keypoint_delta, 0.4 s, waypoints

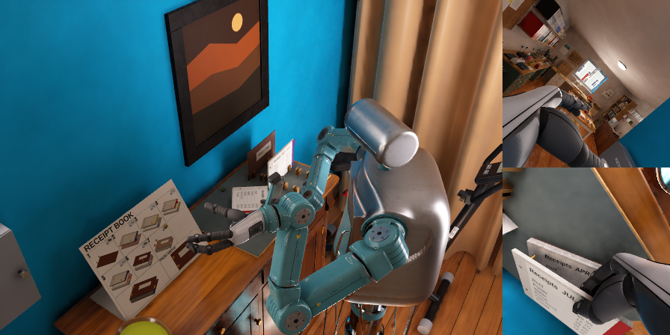R 9 1261 1475, -91 -6 41, -9 99 -5, 1, tips 16 37 124, 21 53 125, 3 53 125. L -134 728 793, -97 0 24, 24 0 97, 96, tips 15 12 123, 21 -106 124, 4 -106 125. Base. Camera 1339, -2 59 81, 100 3 0

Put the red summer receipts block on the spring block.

R500503500499511501500502500t500528487i498482491m502492496 L500500500 B500500500
